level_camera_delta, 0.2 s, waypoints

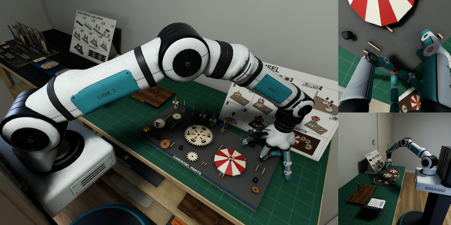R 382 611 474, 0 100 0, 81 0 59, 15, tips 0 -16 132, 89 -29 145, 9 12 133, -9 13 132, -96 -31 143. Base. Camera 644, 1 65 76, 100 -1 0

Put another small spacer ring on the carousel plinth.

R499499501500500500485t500505497i499500500m498496497r503496498l499500499
